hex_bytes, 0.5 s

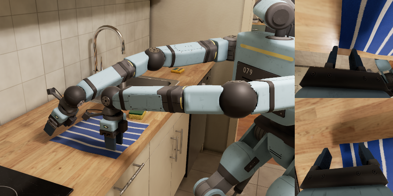R -347 513 1001, -53 81 25, 42 0 91, 76. L -112 522 891, 0 100 0, 42 0 91, 34. Camera 1485, 0 37 93, 100 -1 0

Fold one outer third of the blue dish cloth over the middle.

7B17E18D881D8C97F19EC82E7F18DB8008007E3A2C
